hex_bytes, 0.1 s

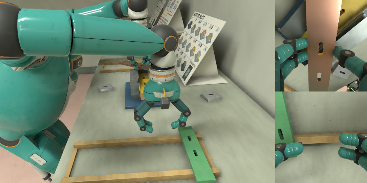R 48 344 485, 0 100 0, -100 0 -4, 48, tips 0 -33 129, 12 32 131, -12 32 131. L -3 280 841, 0 100 1, -70 1 -71, 34, tips 0 25 145, 12 -26 146, -12 -26 146. Base. Camera 401, -2 43 90, 100 5 0

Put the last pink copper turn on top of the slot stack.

8008008008008008009E680080080080080080080080080086B8457FB7FF7FD8B0D9A800800800800800800800800800800800800
